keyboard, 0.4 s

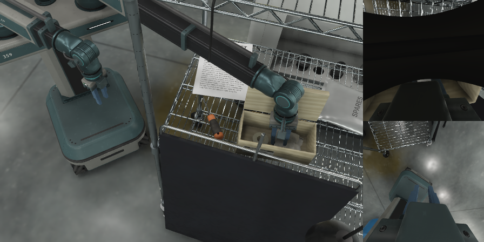R -306 991 720, 0 100 1, -56 1 -83, 24. L 316 989 534, 10 99 -9, 97 -12 -19, 28. Camera 1812, -1 85 53, 100 1 0

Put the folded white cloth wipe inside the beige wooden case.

R> f5 L> f5 w1
